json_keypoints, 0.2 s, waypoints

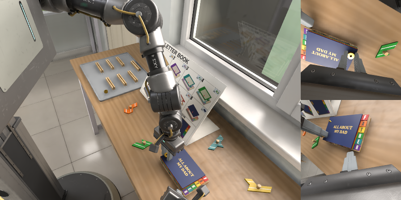R 542 -133 22, 6 69 -72, 83 -43 -35, 0. L 510 6 45, 0 0 -100, -63 78 0, 19. Base. Camera 454 -448 730, -1 75 -67, 100 1 0
{"right": {"points": [535.3, -215.7, 108.6, 533.8, -128.5, 25.5, 550.5, -137.2, 18.6]}, "left": {"points": [510.7, 6.5, 165.1, 498.0, 21.6, 45.1, 522.7, -9.1, 45.1]}, "base": [0.0, 0.0, 0.000]}

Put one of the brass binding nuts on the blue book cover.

{"right": {"points": [535.4, -215.6, 108.5, 533.9, -128.5, 25.4, 550.5, -137.1, 18.4]}, "left": {"points": [510.8, 7.4, 164.0, 489.8, 24.0, 44.1, 531.2, -9.8, 44.0]}, "base": [0.0, 0.0, -0.001]}
